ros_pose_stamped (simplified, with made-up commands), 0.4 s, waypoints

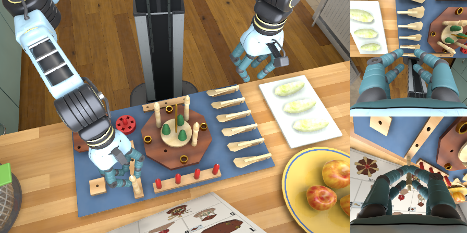R 674 -102 129, 25 22 -94, -67 74 0, 0, tips 19 -5 130, 19 7 131, -19 14 131, -19 -12 131. L 470 212 230, 0 0 -100, 18 -98 1, 20, tips 19 18 131, 19 -18 131, -19 -17 131, -19 18 131. Base. Camera 886 -4 738, -51 4 -86, 8 100 0
right_pose: {position: {x: 0.6736, y: -0.1018, z: 0.1294}, orientation: {x: -0.353, y: 0.920, z: 0.060, w: 0.159}}
right_gripper: {position: 0.0000}
right_thumb: {thumb_x: 0.0188, thumb_y: -0.0049, thumb_z: 0.1304}
right_index: {index_x: 0.0186, index_y: 0.0067, index_z: 0.1305}
right_middle: {middle_x: -0.0186, middle_y: 0.0140, middle_z: 0.1311}
right_ring: {ring_x: -0.0186, ring_y: -0.0117, ring_z: 0.1309}
left_pose: {position: {x: 0.4705, y: 0.2117, z: 0.2297}, orientation: {x: 0.996, y: 0.089, z: 0.001, w: 0.003}}
left_gripper: {position: 0.0197}
left_thumb: {thumb_x: 0.0186, thumb_y: 0.0180, thumb_z: 0.1310}
left_index: {index_x: 0.0186, index_y: -0.0179, index_z: 0.1309}
left_middle: {middle_x: -0.0186, middle_y: -0.0175, middle_z: 0.1309}
left_ring: {ring_x: -0.0186, ring_y: 0.0180, ring_z: 0.1309}
base: {forward: 0.0000, left: 0.0000, turn_left: 0.000}

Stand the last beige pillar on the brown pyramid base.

right_pose: {position: {x: 0.6607, y: -0.0991, z: 0.1677}, orientation: {x: -0.404, y: 0.899, z: 0.074, w: 0.154}}
right_thumb: {thumb_x: 0.0189, thumb_y: 0.0014, thumb_z: 0.1276}
right_index: {index_x: 0.0186, index_y: -0.0032, index_z: 0.1264}
right_middle: {middle_x: -0.0186, middle_y: 0.0016, middle_z: 0.1263}
right_ring: {ring_x: -0.0186, ring_y: 0.0007, ring_z: 0.1260}
left_pose: {position: {x: 0.4704, y: 0.2115, z: 0.2298}, orientation: {x: 0.996, y: 0.089, z: 0.001, w: 0.002}}
left_gripper: {position: 0.0203}
left_thumb: {thumb_x: 0.0186, thumb_y: 0.0184, thumb_z: 0.1311}
left_index: {index_x: 0.0186, index_y: -0.0182, index_z: 0.1310}
left_middle: {middle_x: -0.0186, middle_y: -0.0178, middle_z: 0.1310}
left_ring: {ring_x: -0.0186, ring_y: 0.0184, ring_z: 0.1310}
